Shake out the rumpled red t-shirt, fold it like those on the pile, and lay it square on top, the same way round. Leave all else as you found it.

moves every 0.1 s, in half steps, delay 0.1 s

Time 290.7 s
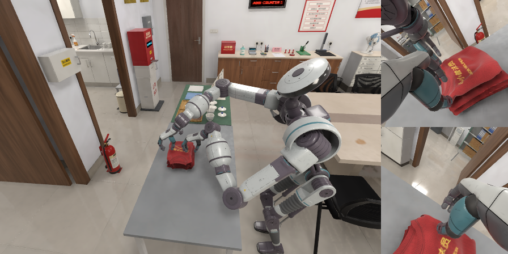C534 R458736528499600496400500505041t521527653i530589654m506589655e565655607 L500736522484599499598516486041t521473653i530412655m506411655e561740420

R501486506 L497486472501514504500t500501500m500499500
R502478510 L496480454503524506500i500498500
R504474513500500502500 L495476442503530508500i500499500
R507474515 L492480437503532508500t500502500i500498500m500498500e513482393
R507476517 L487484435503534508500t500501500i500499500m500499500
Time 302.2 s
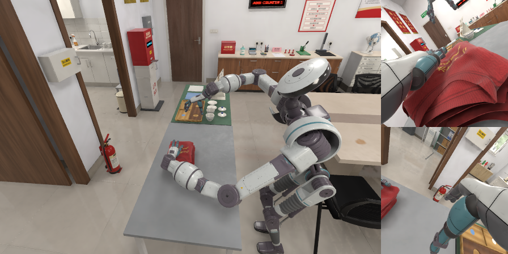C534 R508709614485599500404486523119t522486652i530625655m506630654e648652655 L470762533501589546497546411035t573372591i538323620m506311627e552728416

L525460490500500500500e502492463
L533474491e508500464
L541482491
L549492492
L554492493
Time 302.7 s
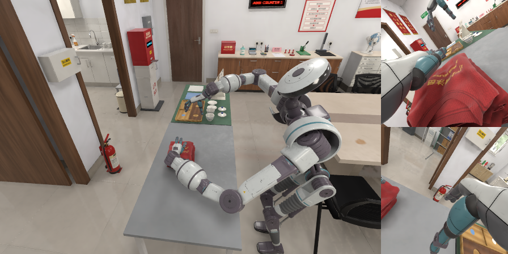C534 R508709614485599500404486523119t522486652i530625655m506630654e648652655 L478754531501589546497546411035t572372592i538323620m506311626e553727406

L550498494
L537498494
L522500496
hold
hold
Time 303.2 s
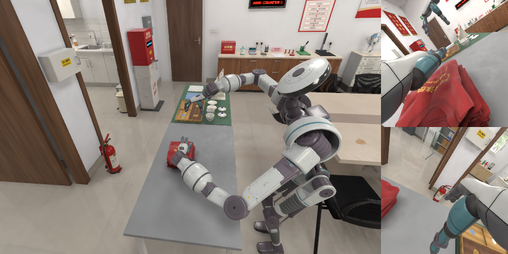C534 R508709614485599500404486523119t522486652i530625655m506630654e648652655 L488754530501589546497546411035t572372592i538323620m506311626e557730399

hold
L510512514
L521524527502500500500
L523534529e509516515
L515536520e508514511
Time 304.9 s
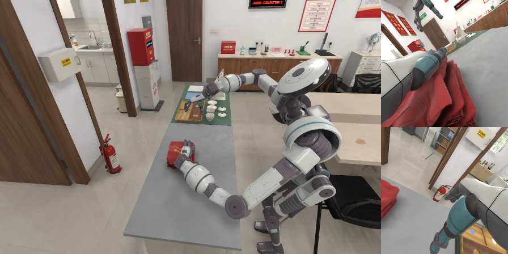C534 R508709614485599500404486523119t522486652i530625655m506630654e648652655 L492766536502588547497547412035t572372592i538323620m506311626e561735403

L500506498
L500510498
L500512498
L500512500
L502512500
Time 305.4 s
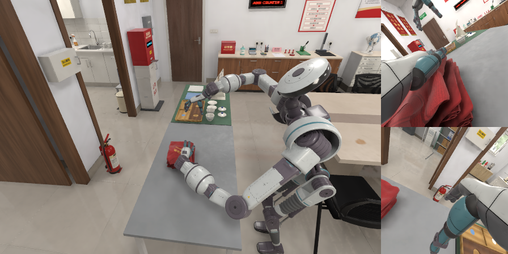C534 R508709614485599500404486523119t522486652i530625655m506630654e648652655 L492768536502588547497547412035t572372592i538323620m506311626e561736404

L502510500
L500510500
L498512500
L498512500
L500512498
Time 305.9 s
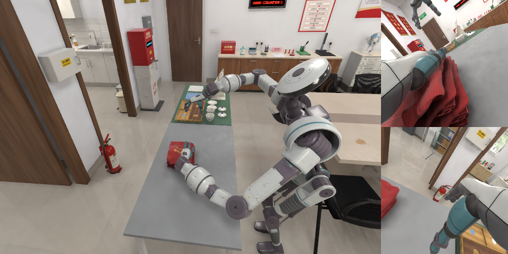C534 R508709614485599500404486523119t522486652i530625655m506630654e648652655 L492771536502588547497547412035t572372592i538323620m506311626e562737404

L500512500i500500499
L500514500
L500512500
L500512500
L500514500i500500501
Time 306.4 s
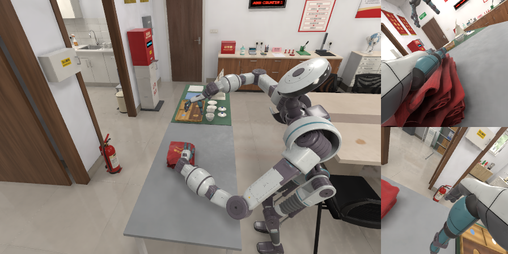C534 R508709614485599500404486523119t522486652i530625655m506630654e648652655 L492773535502588547497547412036t572372592i538322618m506310625e563738405

L500516500
L500518500i500501503m500501502
L500516500i500503504
L500516500m499502503
L500502500m499503504
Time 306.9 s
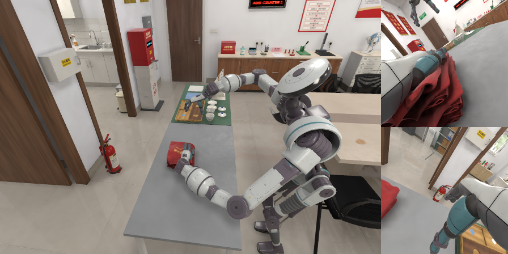C534 R509709614485599500404485523119t522486652i530625655m506630654e647652655 L492775535502588547497547412037t572372592i538321617m507309624e563739406

Li500504505
hold
Li500504504m500503503
hold
Li500504504m500502502
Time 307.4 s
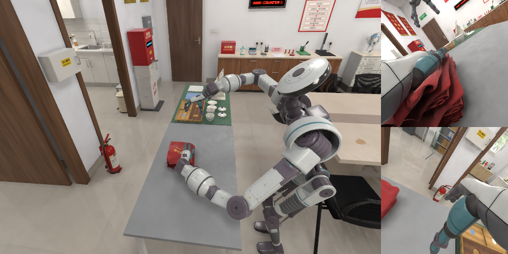C534 R508709614485599500404486523119t522486652i530625655m506630654e647652655 L492774535502588548497548412035t572372592i538322619m506311627e563739405

hold
Lm500501501
L500498500
L500486500
L500468500m500501501
L498452500
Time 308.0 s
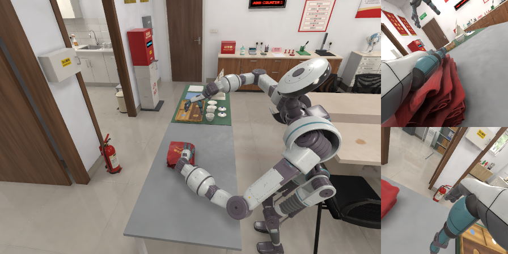C534 R508709614485599500404486523119t522486652i530625655m506630654e648652655 L492772536502588547497547412034t572372592i538325622m506312627e563739405

L497442496498498500500i500499499m500499499
L494440491i500497497
L493442481
L489446471e485472472
L488454462
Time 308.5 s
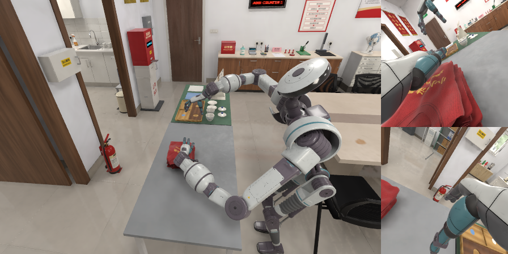C534 R508709614485599500404486523119t522486652i530625655m506630654e648652655 L491757533501589546497546411035t572372592i538323620m506311626e560734401

L489458457
L491466455
L490468451
L489472447
L491478443
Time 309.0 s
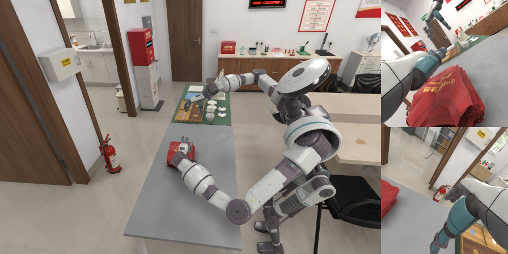C534 R508709614485599500404486523119t522486652i530625655m506630654e648652655 L489747521501588547497547412035t572372592i538323620m506311626e559728392

L493482446
L493486457
L495494472
L498498486
hold
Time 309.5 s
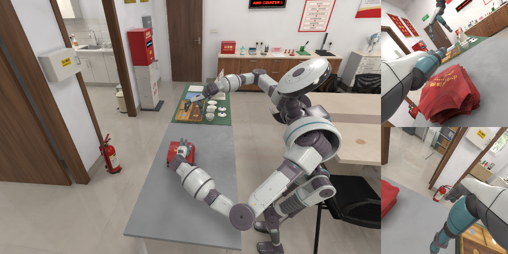C534 R508709614485599500404486523119t522486652i530625655m506630654e648652655 L487744510501588547497547412035t572372592i538323620m506311626e561726385

hold
hold
L485502507498502500500
L470504513e478488524
L453508522498502500500
L443514526496502501500
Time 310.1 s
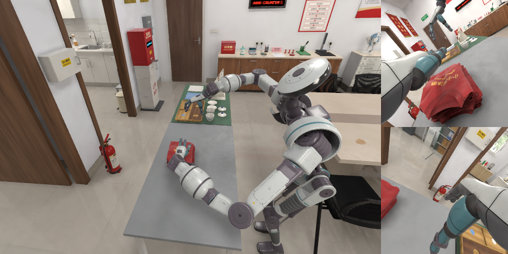C534 R508709614485599500404485523119t522486652i530625655m506630654e648652655 L484744511502589546496546411035t572372592i538323620m506311626e559725387

L444518529
L450522530496502501500
L459530531496502501500
L465536532494502501500
L472548529494502501500
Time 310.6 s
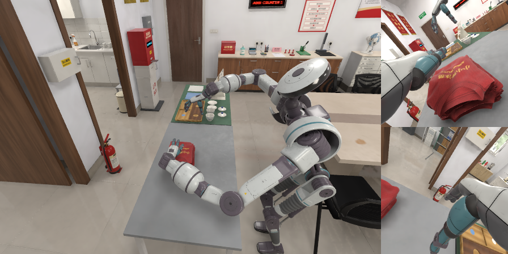C534 R508709614485599500404486523119t522486652i530625655m506630654e647652655 L471749518503590544495544410035t572372592i538323620m506311626e551723402

L480550524494502503500
L490548516e498502523
L497536507
L500520500
L502508500
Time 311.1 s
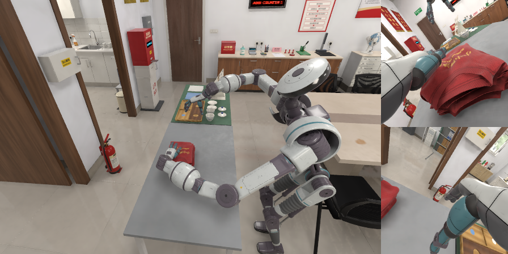C534 R508709614485599500404486523119t522486652i530625655m506630654e647652655 L466761523503591541493541409035t572372592i538323620m506311626e548723411

hold
L500500500
hold
L500504500
L500510500
L500512500
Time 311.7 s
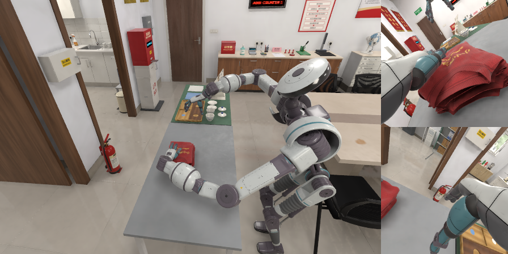C534 R508709614485599500404486523119t522486652i530625655m506630654e648652655 L467762523503591541493541409035t572372592i538323620m506311626e549723411

L500512500
L500512500
L500512500
L500512498
L500512498
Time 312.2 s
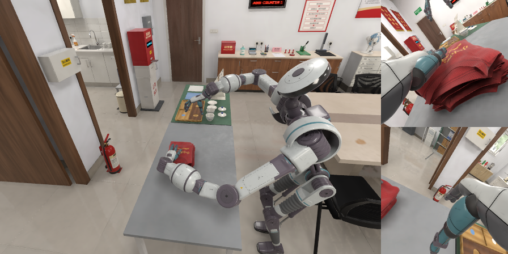C534 R508709614485599500404486523119t522486652i530625655m506630654e648652655 L467765523503591541493541409035t572372592i538323620m506311626e549725412

L500512500
L500512500500498500500
L500512500
L500512500
L500512500
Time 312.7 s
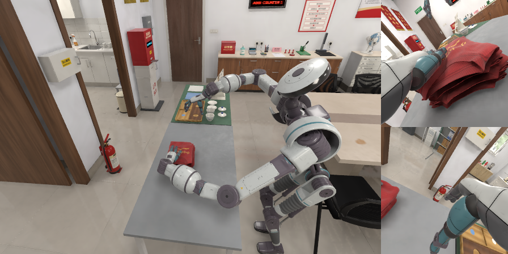C534 R508709614485599500404486523119t522486652i530625655m506630654e647652655 L467769523503591541494541409035t572372592i538323620m506311626e550726413

L502514500
L502514500
L500514500
L500514500
L500514500m500501500
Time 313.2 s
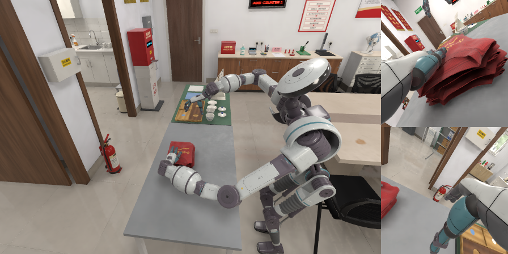C534 R508709614485599500404486523119t522486652i530625655m506630654e647652655 L467771523503591541494541409036t572372592i538322619m506310625e551727414

L500516500m500501501
L500516500
L500518500i500502502m500502503
L500518500i500503503m500504504
L500520500i500504504m500505505
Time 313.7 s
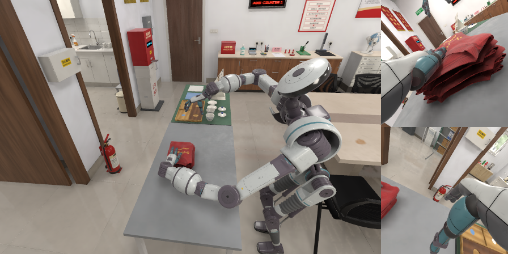C534 R509709614485599500404486523119t522486652i530625655m506630654e647652655 L467774523503591542494542410038t572372591i537320616m506308622e552728415

L498500500498500500500i500505505m500505506
L498498500496500501500i501505506m500505507
Lt500500501i501505506m500505507
L500506498
hold
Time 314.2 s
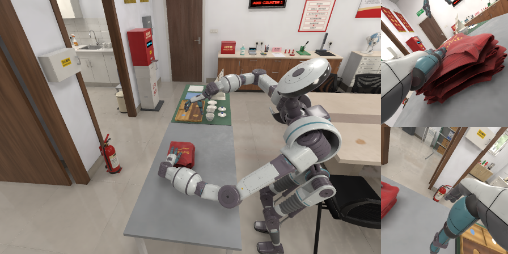C534 R508709614485599500404486523119t522486652i530625655m506630654e647652655 L467773523503590543494543410036t573372592i538322619m506310625e552728415

hold
Lt501500500i500503504m500504504
hold
L500504498492500499500t499500500m500504504
L500490500t496498500
L498470502492502499500t495498500i499504504
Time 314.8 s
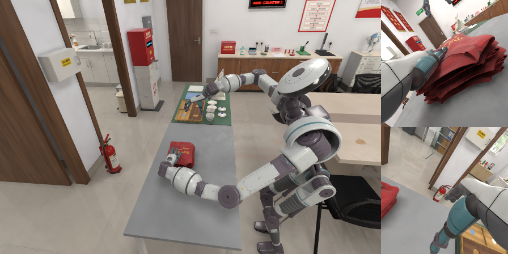C534 R508709614485599500404486523119t522486652i530625655m506630654e647652655 L467772523503591542494542410036t575373592i538323620m506311626e552728415

L498450502492502499500t494498500i499503503
L498432500t497499500i499501501
L502430489498498500500t501500500i500498498m500498498
L508430474504496499500i500497497m500497497e498484454
L513436457508496499500i500497497m500497497
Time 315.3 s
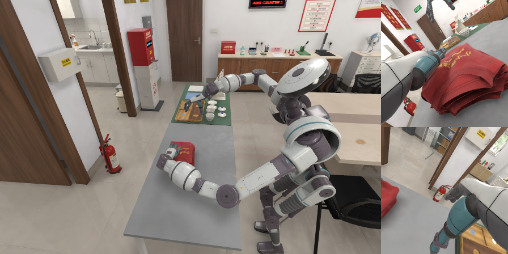C534 R508709614485599500404486523119t522486652i530625655m506630654e648652655 L467758522503592539494539408032t572372592i537325622m506313629e549723411

L518442448508496499500t502501500m500498498
L519456444506496499500t501500500
L517464444506496499500t499500500
L519472444504494499500
L519476440502494500500t500500499
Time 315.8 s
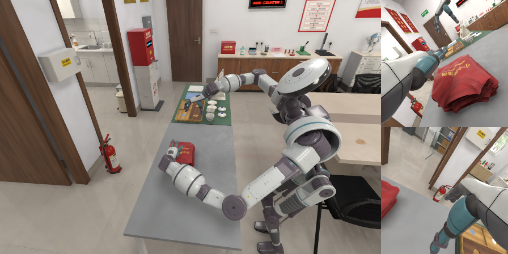C534 R508709614485599500404486523119t522486652i530625655m506630654e648652655 L472745509501590544498544410036t575373592i537323620m506310626e553723395

L522478436500494498500t497499500i500500499e525492431
L523482431500494498500t498499500i501500500e529490428
L523482427500494500500t499499500
L523486429500494500500t501500500
L521494442500494498500
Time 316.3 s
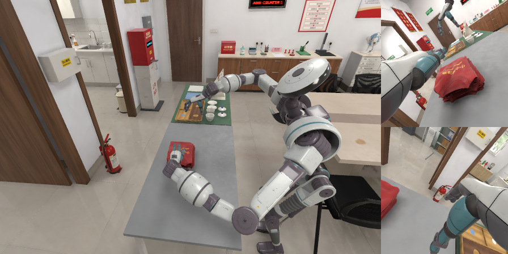C534 R508709614485599500404486523119t522486652i530625655m506630654e648652655 L477740491498590544504544410035t573372592i538322619m506310626e561721377

L514496459i499500500
L507500481
hold
hold
hold
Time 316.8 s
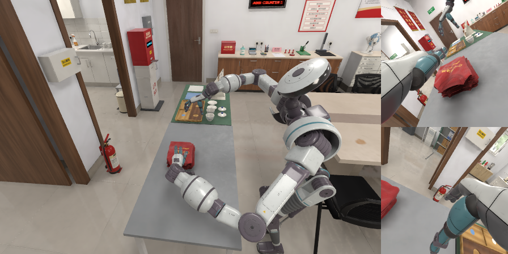C534 R508709614485599500404486523119t522486652i530625655m506630654e648652655 L480739484497590544506544410036t574372592i537322619m506310626e567721369

L508496485500496500500
L517490467500492500500
L530484446502486502500
L538478435502484502500e558480420
L541478426502482500500
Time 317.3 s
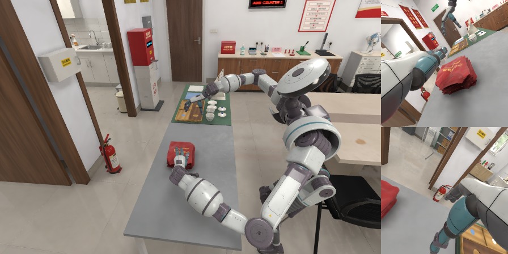C534 R508709614485599500404486523119t522486652i530625655m506630654e648652655 L484737477494590544512544411036t574372592i537322619m506310626e572720362

L540476424502482500500
L541482426502482500500
L541480428502482500500
L541480428502482500500
L541478426502482500500e573438425
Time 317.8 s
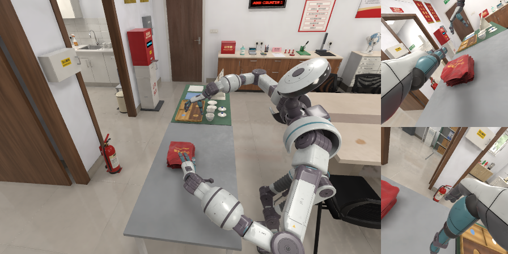C534 R508709614485599500404486523119t522486652i530625655m506630654e648652655 L495731458486589543527546415036t574372592i537322619m506310626e590712341

L543478426502482500500e575428427
L541478428502484500500e572420431
L533484442502488500500
L521488458500490500500
L511494480
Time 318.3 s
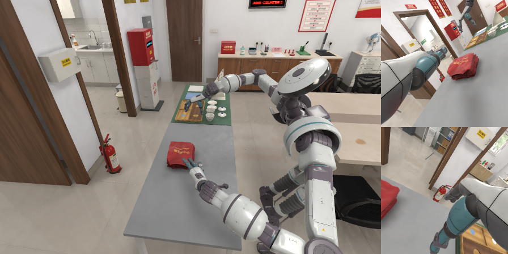C534 R509709614485599500404485523119t522486652i530625655m506630654e648652655 L505726440479588542539547421036t574372592i537322619m506310626e608693323

hold
hold
hold
hold
hold
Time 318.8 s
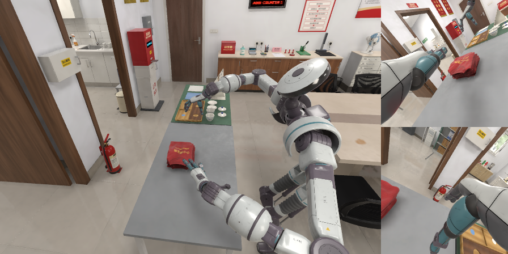C534 R508709614485599500404486523119t522486652i530625655m506630654e648652655 L505725439479588542540547421036t574372592i537322619m506310626e611689321

hold
hold
hold
hold
hold
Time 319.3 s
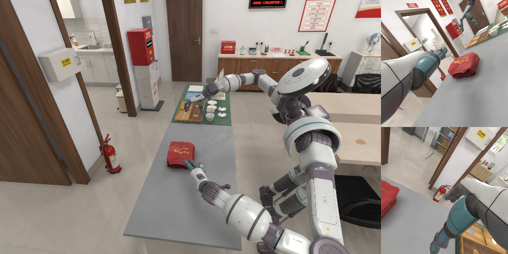C534 R508709614485599500404486523119t522486652i530625655m506630654e648652655 L506725439479588542540547421036t574372592i537322619m506310626e611689321

done
